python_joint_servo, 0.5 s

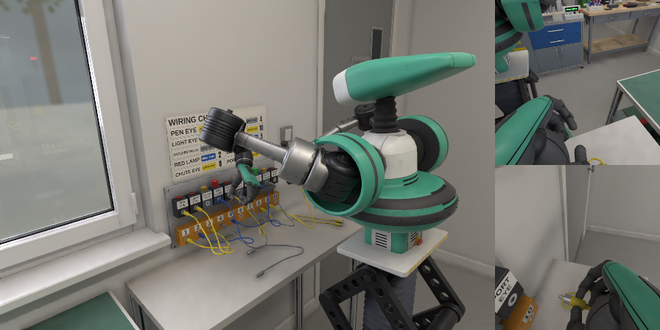R joints 110 35 -121 109 -115 91 1, 519 -188 199, 52 8 -85, -7 -99 -14, 3, tips 17 33 107, 19 58 108, 7 45 64, -10 42 57, -22 42 52. L joints 122 35 -126 100 -57 112 66, 373 251 279, 7 53 -84, 100 1 9, 13, tips 18 -27 106, 17 -67 107, 7 -43 74, -10 -40 66, -21 -39 59. Torso joints 317. Base. Camera -371 810 666, 74 -61 -27, -65 -76 -5
right.servo_j([1.928, 0.611, -2.109, 1.896, -2.015, 1.586, 0.025])
right.gripper.move(0.003)
right.move_thumb(0.017, 0.033, 0.107)
right.move_index(0.019, 0.058, 0.108)
right.move_middle(0.007, 0.045, 0.064)
right.move_ring(-0.010, 0.042, 0.057)
right.move_little(-0.022, 0.042, 0.052)
left.servo_j([2.134, 0.610, -2.191, 1.739, -0.994, 1.952, 1.157])
left.gripper.move(0.013)
left.move_thumb(0.018, -0.027, 0.106)
left.move_index(0.017, -0.067, 0.107)
left.move_middle(0.007, -0.043, 0.074)
left.move_ring(-0.010, -0.040, 0.066)
left.move_little(-0.021, -0.039, 0.059)
torso.move(0.317)
base.move(0.000, 0.000, 0.000)

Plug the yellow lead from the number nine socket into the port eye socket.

right.servo_j([1.905, 0.546, -2.065, 1.707, -1.931, 1.506, -0.251])
right.gripper.move(0.000)
right.move_thumb(0.017, 0.037, 0.105)
right.move_index(0.019, 0.054, 0.106)
right.move_little(-0.021, 0.041, 0.052)
left.servo_j([2.134, 0.610, -2.191, 1.740, -0.994, 1.952, 1.158])
left.move_thumb(0.017, -0.027, 0.106)
left.move_index(0.017, -0.066, 0.108)
left.move_middle(0.007, -0.044, 0.073)
left.move_little(-0.022, -0.040, 0.059)
